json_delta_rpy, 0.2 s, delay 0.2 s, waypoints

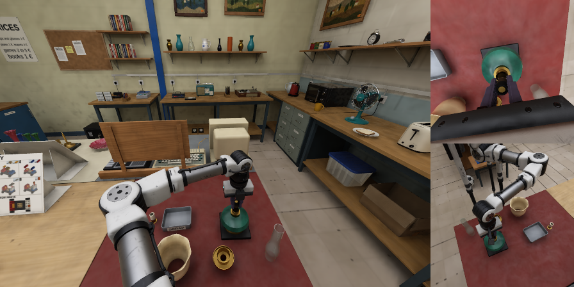R 690 -147 965, 0 0 -100, 0 -100 0, 21. Base. Camera 260 -10 1507, 87 -10 -49, -11 -99 0

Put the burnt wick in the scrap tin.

{"arm": {"position": {"x": 0.1, "y": 0.5, "z": 4.3}, "rotation": {"roll": 0.0, "pitch": 0.0, "yaw": -0.1}, "grip": 0.15}, "base": {"forward": -0.1, "left": -0.1, "turn_left": 0.0}}
